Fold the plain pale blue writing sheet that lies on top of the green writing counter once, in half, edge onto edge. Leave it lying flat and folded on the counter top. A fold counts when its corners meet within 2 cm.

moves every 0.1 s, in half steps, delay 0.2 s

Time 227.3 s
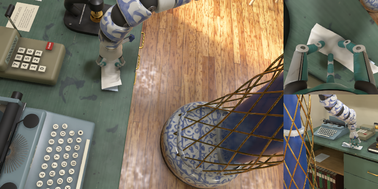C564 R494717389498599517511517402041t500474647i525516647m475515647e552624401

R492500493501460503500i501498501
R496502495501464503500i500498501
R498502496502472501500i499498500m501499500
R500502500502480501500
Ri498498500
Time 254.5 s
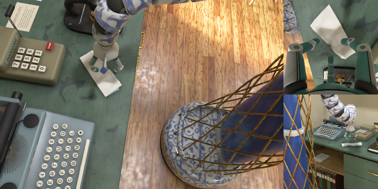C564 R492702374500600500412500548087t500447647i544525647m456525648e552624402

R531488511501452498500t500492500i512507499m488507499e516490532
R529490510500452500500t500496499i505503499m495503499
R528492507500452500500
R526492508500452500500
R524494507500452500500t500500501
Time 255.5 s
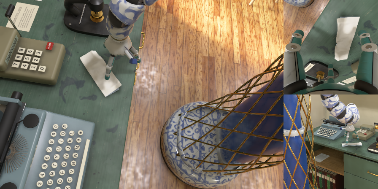C564 R502698378500600500401500484142t500418647i571541647m429541647e559622412

R524496507500450500500
R522496506500450500500
R519496506500452500500e507488520
R518496505500452500500e506484522
R518496505500452500500
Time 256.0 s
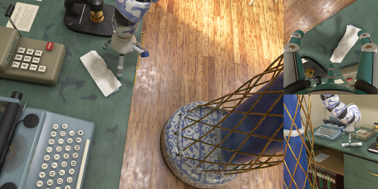C564 R506698380499600500412500452142t500418646i571541647m429541647e561621417

R519498504500452500500
R518498505500452500500
R518498505500452500500
R516500504500454500500
R514500503500458500500
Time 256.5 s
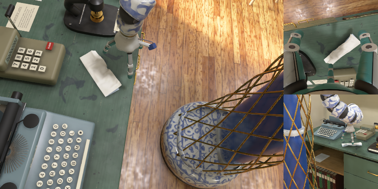C564 R509698381499600500430499428142t500418646i571541647m429541647e562619420

R510500503500466500500
R508498502500476500500
R504498500500484500500
hold
hold
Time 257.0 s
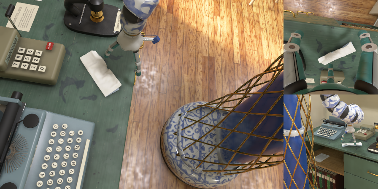C564 R511698382499600500452499412142t500418646i571541647m429541647e564618422

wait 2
Rt500503500i500500499m500500499
Rt500507502i492496502m507496502
Rt500523506i484491505m516491505
Rt500523506i484491505m516491505
Rt500523504i484491503m516491503
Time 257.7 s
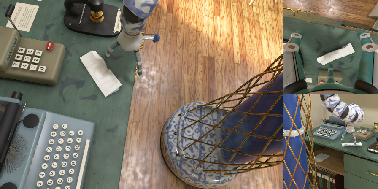C564 R511698383499600499455499411138t500423648i567539648m433539648e564617422

Rt500524502i484490502m516491502
Rt500524500i484490501m516491501
Rt500521499i484491500m516491500
Rt500514498i484491499m516491499
Rt500511496i484491498m516491498
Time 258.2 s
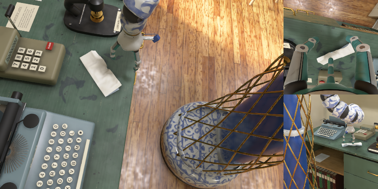C564 R511698383499600499455499411079t500459654i544526652m455526652e564617422

Rt500508496i485491497m515491497
Rt500507495i488493496m512492496
Ri491495496m509495496
Rm505497497
R500498496503502499500t500501500
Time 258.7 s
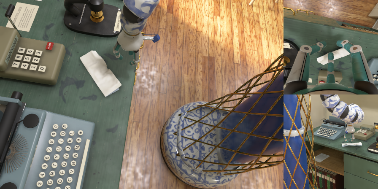C564 R511698383499600499455499411029t500480647i520512649m480512649e564617422

R495498488505508499500
R486500476507516495500
R478502462510524494500
R472504452514532492500
R468506447516536488500
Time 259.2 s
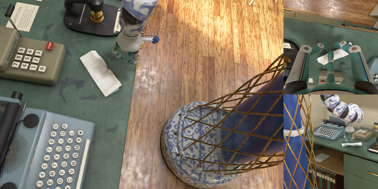C564 R510698381501600502451502413023t500481647i517510647m483510646e561618417

R467508444516540488500
R468512447516540488500
R471516449517540487500
R473518450515540486500
R476522454515540486500
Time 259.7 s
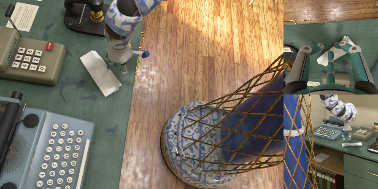C564 R503700372510599510431514429022t500481647i517510647m483510646e549618397

R476526457512536486500
R481534464511532488500
R485534470508526491500
R491530479507520492500
R496520486
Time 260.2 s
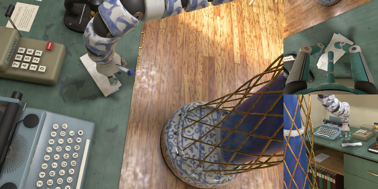C564 R498706364524596514418528450022t500481647i517510647m483510646e539615375

R502510492
R503504495502502501500
hold
R503500499
hold
